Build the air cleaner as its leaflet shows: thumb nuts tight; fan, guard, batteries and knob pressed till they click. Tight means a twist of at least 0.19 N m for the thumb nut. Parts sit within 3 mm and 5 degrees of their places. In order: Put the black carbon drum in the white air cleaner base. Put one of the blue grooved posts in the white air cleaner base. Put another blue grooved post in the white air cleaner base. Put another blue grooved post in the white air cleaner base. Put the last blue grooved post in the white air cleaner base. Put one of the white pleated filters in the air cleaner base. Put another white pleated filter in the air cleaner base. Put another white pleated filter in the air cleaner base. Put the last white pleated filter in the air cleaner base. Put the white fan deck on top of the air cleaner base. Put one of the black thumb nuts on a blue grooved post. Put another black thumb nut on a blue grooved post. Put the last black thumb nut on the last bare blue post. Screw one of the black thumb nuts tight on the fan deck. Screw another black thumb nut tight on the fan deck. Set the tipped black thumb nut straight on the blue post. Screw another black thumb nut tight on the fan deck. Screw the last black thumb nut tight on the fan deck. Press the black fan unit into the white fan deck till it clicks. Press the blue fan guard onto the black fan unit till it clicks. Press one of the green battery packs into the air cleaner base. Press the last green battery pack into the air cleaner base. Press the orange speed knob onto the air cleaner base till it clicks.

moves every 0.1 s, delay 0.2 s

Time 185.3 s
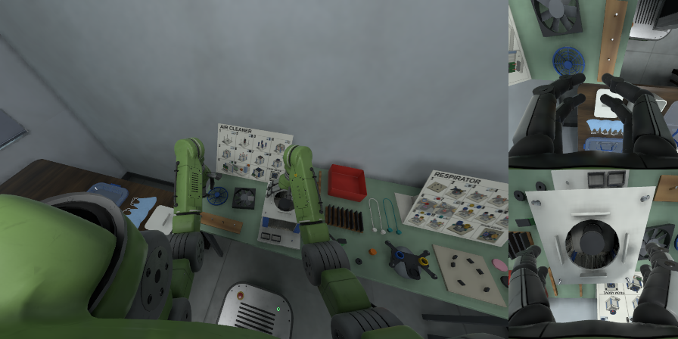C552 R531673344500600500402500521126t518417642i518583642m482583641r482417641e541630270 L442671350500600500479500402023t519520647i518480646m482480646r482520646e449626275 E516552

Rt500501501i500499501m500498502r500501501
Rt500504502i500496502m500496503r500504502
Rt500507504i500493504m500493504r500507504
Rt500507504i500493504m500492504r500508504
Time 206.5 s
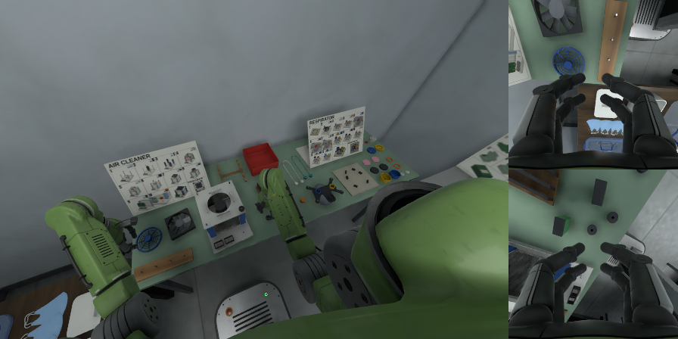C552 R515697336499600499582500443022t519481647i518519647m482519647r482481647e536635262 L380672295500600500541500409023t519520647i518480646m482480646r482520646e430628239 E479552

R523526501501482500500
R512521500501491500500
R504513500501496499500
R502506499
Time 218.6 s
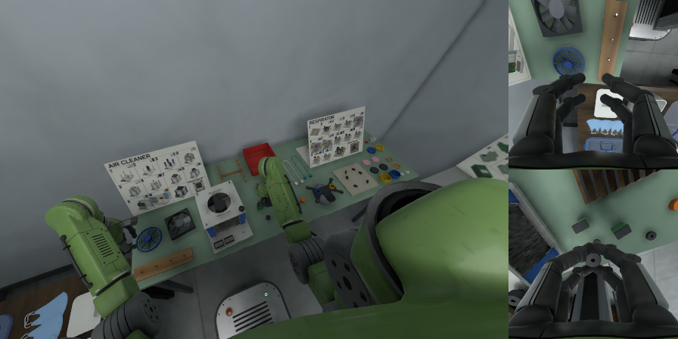C552 R504685350501600500600499502000t519495646i518506647m482504647r482493646e531630276 L380672295500600500541500409023t519520647i518480646m482480646r482520646e430627239 E479552

R452476523
R452477523
R453477524
R453478523
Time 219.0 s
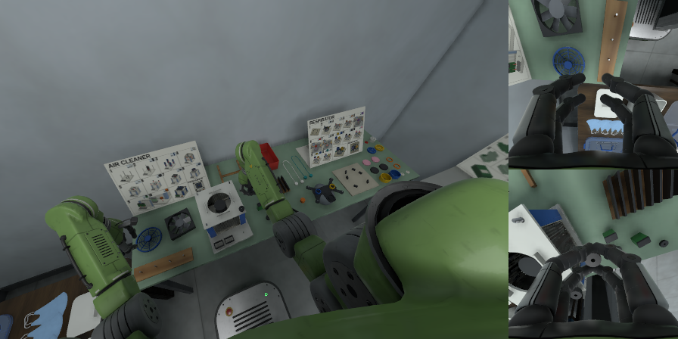C552 R483676360501600499600499502000t519495646i518506647m482504647r482493646e520623290 L380672295500600500541500409023t519520647i518480646m482480646r482520646e430628239 E479552

R456486522e471476529 Le499501501
R462497519
R477509511
R491516505
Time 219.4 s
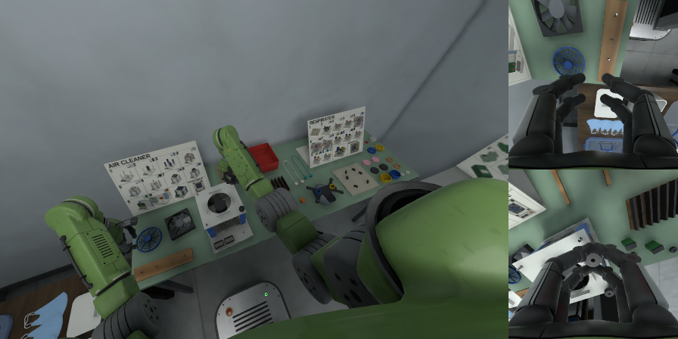C552 R468672368501600499600499502000t519495646i518506647m482504647r482493646e509614303 L380672295500600500541500409023t519520647i518480646m482480646r482520646e431628238 E479552

R499514500
R501507500
R502502499
hold
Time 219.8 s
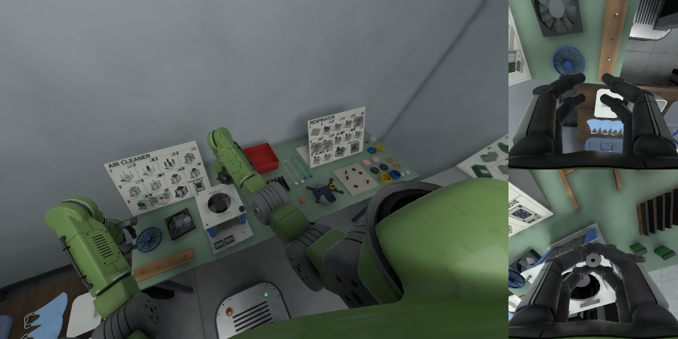C552 R465677369500600500600500502000t519495646i518506647m482504647r482493646e507615304 L380672295500600500541500409023t519520647i518480646m482480646r482520646e430628238 E479552

hold
hold
hold
hold
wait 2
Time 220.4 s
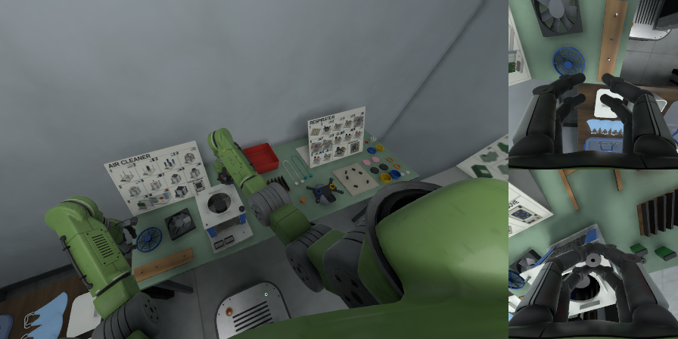C552 R465677369500600500600500502000t519495646i518506647m482504647r482493646e507615304 L380672295500600500541500409023t519520647i518480646m482480646r482520646e430628238 E479552

R502499499
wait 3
R502501500
R502503502
R502504502
R502504501
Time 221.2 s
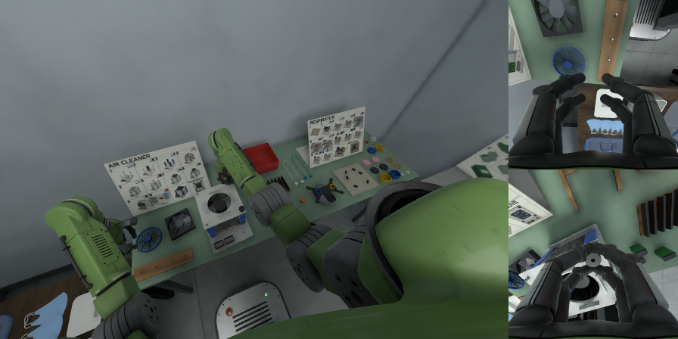C552 R465678370500600500600500502000t519495646i518506647m482504647r482493646e507615304 L380672295500600500541500409023t519520647i518480646m482480646r482520646e430628238 E479552

R502503499
R502502499
R501501499t500507497i500490495m500490495r500510496
R501500499t500505498i500493497m500494497r500507497
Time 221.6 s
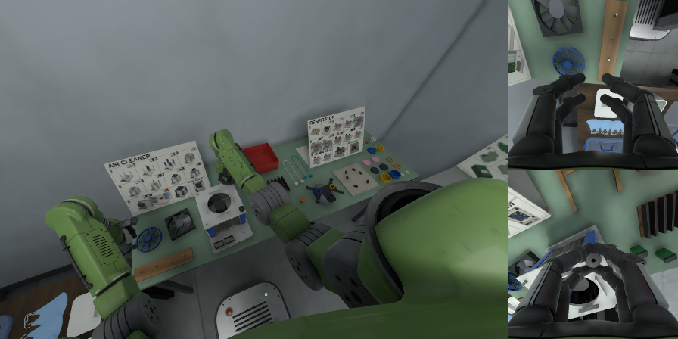C552 R466679370500600500600500502000t519495646i518506647m482504647r482493646e507616305 L380672295500600500541500409023t519520647i518480646m482480646r482520646e430628238 E479552

hold
Rt500505498
R501500499
R501502499
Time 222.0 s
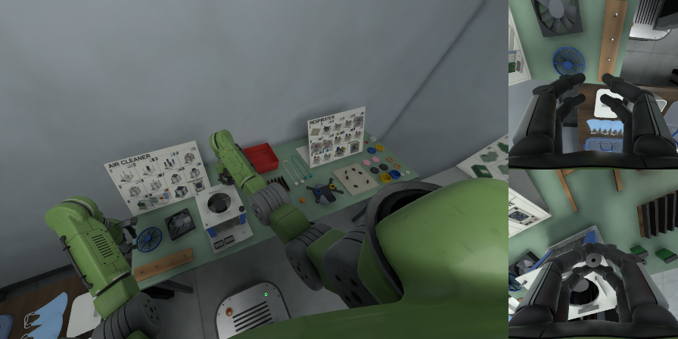C552 R465680370500600500600500502000t519494647i518506647m482505647r482493646e507616305 L380672295500600500541500409023t519520647i518480646m482480646r482520646e430628238 E479552

R501503499
R501504499
R501504499
hold
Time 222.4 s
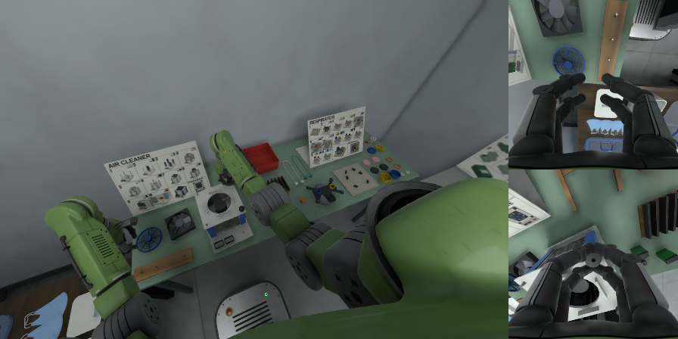C552 R465681370500600500600500502000t519494647i518506647m482505647r482493646e507616305 L380672295500600500541500409023t519520647i518480646m482480646r482520646e430628238 E479552

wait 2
Rt500503498i500495497m500495497r500505498
Rt500496499i500503499m500503499r500497499
Rt500488500i500511500m500512500r500489500
Rt500486500i500514500m500515500r500486500
Rr500489501
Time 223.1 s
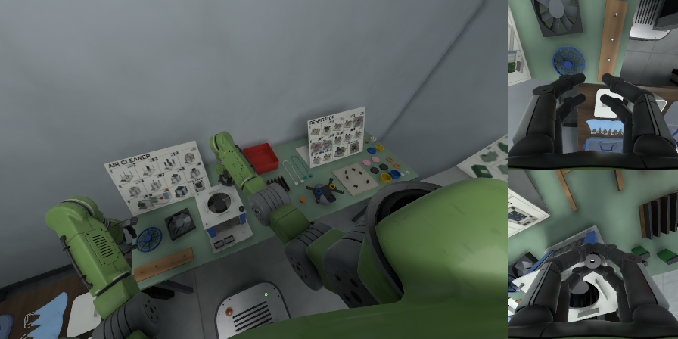C552 R465682370500600500600500502004t519489646i518510646m482509646r482490646e507616305 L380672295500600500541500409023t519520647i518480646m482480646r482520646e430628239 E479552

hold
hold
hold
hold
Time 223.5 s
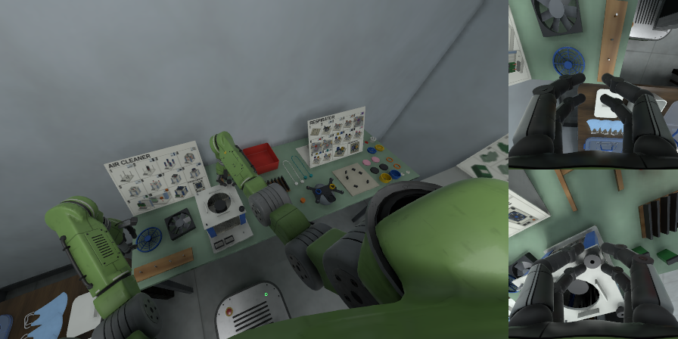C552 R465682370500600500600500502026t519479646i518521646m482521646r482479647e507616305 L380672295500600500541500409023t519520647i518480646m482480646r482520646e430628238 E479552

hold
R505485498500502500500t500501500i500498500m500498500r500502500
R510474497500507500500t500504499i500493498m500493498r500508498
R524481493500518500500t500501500i500499500m500499500r500502500
R539499488500528500500t500504499i500495499m500495499r500506498
